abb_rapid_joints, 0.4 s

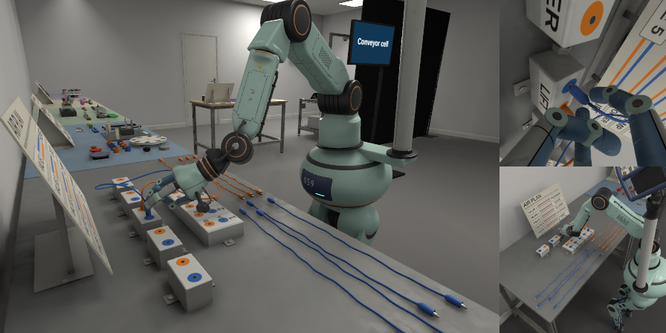R joints -13 45 103 -125 40 152, 654 30 80, 76 -35 -55, 51 -19 84, 26, tips 0 29 102, 15 9 146, -15 8 146. Torso joints 286. Base. Camera 827 714 390, -53 -79 -30, -83 55 1
MoveAbsJ [-13.4,44.8,103.1,-125.3,40.4,151.8], vmax, fine, tool0;
g_MoveTo 26.3;
Set_thumb [0.0,28.7,102.3];
Set_index [15.1,8.7,146.4];
Set_middle [-15.2,8.5,146.3];
Set_torso [286.0];
Set_base [0.0,0.0,0.0];

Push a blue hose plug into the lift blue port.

MoveAbsJ [-13.4,44.8,103.2,-125.4,40.5,151.9], vmax, fine, tool0;
g_MoveTo 10.0;
Set_thumb [0.0,28.5,101.8];
Set_index [-5.6,-2.7,133.6];
Set_middle [5.7,-2.9,133.4];
Set_base [-0.1,0.0,0.0];
